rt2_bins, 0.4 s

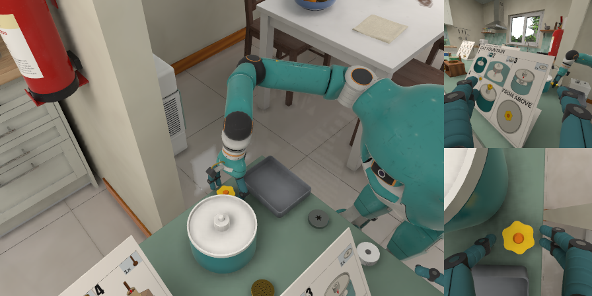R 582 -126 886, 19 6 -98, 36 -93 1, 71, tips 0 -45 145, 12 43 147, -12 43 146. L 421 377 1079, 80 -59 -7, -59 -81 5, 126, tips 0 75 145, 12 -74 147, -12 -74 147. Base. Camera 799 454 1743, -23 -64 -73, -92 39 -5

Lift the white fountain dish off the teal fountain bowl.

0 128 128 135 128 128 127 110 128 128 128 128 128 128 128 128 128 128 128 128 128 128 128 0 128 128 128 128 128 128 128 128 128 128 128 128
